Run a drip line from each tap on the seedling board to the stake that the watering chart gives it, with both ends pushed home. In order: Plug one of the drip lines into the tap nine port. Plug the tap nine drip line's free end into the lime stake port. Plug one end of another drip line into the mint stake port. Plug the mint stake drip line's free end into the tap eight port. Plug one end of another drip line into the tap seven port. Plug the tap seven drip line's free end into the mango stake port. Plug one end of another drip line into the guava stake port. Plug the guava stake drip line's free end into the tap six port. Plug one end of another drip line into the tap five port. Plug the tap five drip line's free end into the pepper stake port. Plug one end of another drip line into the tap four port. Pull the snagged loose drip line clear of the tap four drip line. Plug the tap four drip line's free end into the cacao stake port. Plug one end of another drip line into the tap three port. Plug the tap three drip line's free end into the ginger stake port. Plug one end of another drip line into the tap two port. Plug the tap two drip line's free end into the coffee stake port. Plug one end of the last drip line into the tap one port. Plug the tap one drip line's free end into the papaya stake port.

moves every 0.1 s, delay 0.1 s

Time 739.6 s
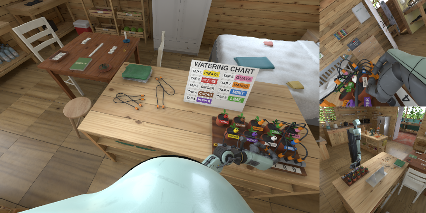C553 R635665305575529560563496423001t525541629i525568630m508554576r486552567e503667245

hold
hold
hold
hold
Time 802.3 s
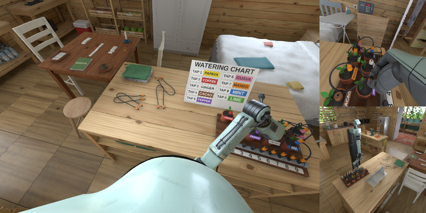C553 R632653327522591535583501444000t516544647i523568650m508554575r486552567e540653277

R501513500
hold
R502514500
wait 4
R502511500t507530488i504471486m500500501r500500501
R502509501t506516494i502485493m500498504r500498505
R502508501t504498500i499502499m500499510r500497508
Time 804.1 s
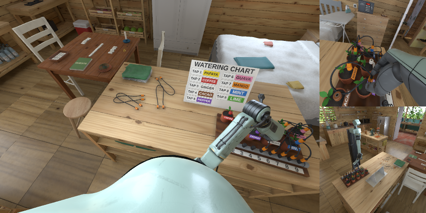C553 R632654326522592534583501444014t520533649i520580650m508553589r487548579e539653276

R493491496t500501500
R492489494i500498500
R490487494
R488484493i500498500
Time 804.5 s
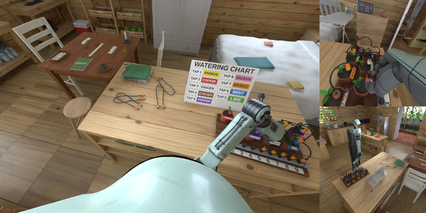C553 R629650324522592534583501444012t520535649i520580650m508553589r487548579e539654276

R488482493
R490483494i500499500
R492487496
R495492497
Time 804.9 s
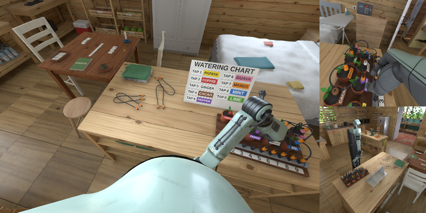C553 R624643321522591534583501444011t520535649i520578650m508553589r487548579e539653277

R497495498
R498497499
hold
hold
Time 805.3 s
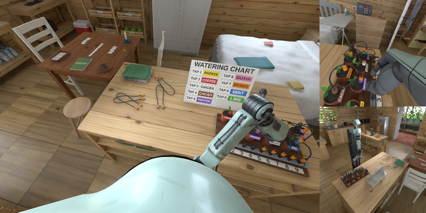C553 R622640320522592534583501444011t520535649i520578650m508553589r487548579e539653278

hold
Rt500498500i500502500
Rt499489502i499514502
Rt499472502i498529502
Rt500461500i499536500
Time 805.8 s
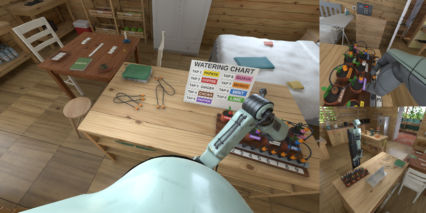C553 R622640320521592534583501444023t519528650i520587652m507553589r487548579e539653278

Rt501465497i500532496
Rt501479496
hold
hold
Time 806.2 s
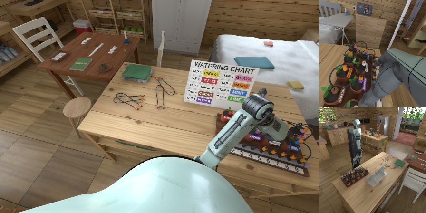C553 R622640320521592534583501444080t520489648i519624649m507553589r487548579e539653278

hold
hold
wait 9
R493500502500499499500t500504501i500495501
R486501504500497499500t500509501i500491501
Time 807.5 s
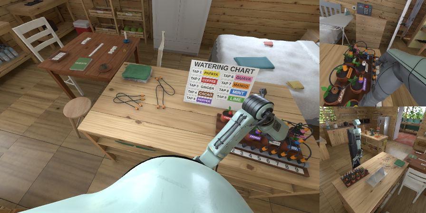C553 R622640321522592534583501444082t520488647i519625648m507553589r487548579e539653278

R477502507500495498500t500512501i500489501
R470502510501494498500t500512500i500490500
R463502511501492498500t500511500i500490500
R458501512500490497500t500510500i500490500
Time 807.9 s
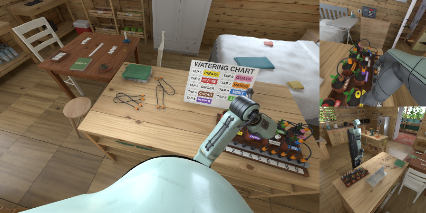C553 R611641324522591536587499451061t520502649i520611650m507553589r487548579e532656276

R455502512500489497500t500509498i500490496
R454503513500489498500t500510491i500490490
R454504514500488499500t501511483i501490485
R455504515499488499500t501509483i502491485
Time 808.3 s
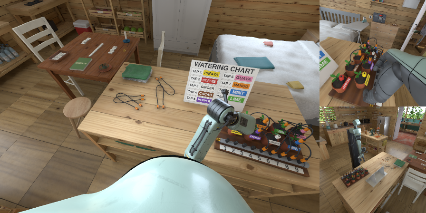C553 R591642330520590539594494466039t520516643i520596642m507553589r487548579e521661272

R456504516499488499500t501507489i502491491
R456505517498487500500t501508496i502491497
R457507519497487500500t501510499
R458508520497487500500i501495500
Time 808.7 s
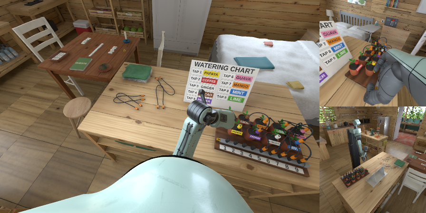C553 R571643338514590540598491484023t522526629i523584631m507553589r487548579e512664268

R458508521497487500500t500505500i500495500
R458508522497487499500t500500499
R457508523496487499500t500500499
R457508523496487500500t500501500
